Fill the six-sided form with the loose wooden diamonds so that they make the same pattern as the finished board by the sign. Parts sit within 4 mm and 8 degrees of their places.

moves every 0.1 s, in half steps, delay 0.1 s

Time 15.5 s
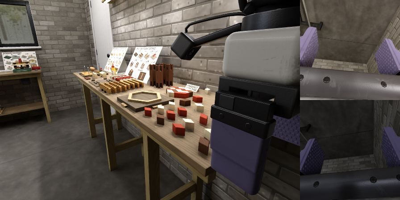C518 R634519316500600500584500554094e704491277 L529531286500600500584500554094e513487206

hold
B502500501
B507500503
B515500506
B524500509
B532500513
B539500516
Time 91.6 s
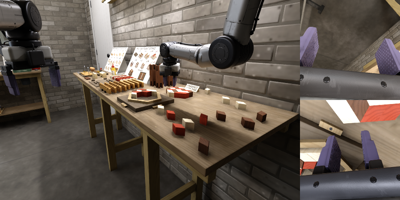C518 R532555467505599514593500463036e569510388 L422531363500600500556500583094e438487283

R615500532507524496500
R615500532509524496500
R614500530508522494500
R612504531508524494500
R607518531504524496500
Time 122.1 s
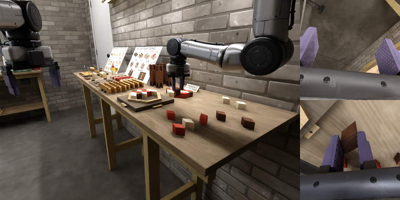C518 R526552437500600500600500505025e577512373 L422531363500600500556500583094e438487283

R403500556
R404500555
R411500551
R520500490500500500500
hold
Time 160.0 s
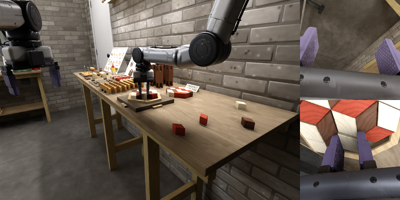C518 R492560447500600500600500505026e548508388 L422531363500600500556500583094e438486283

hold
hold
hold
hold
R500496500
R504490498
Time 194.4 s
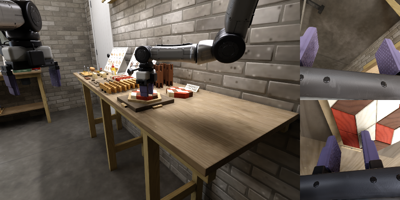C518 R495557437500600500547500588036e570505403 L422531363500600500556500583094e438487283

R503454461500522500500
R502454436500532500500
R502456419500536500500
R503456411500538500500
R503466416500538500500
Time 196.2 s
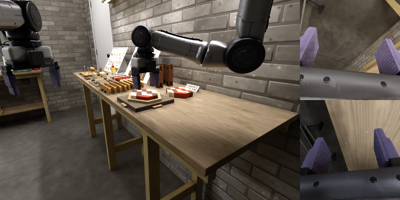C518 R496543409500600500582500557071e571512381 L422531363500600500556500583094e438487283

done
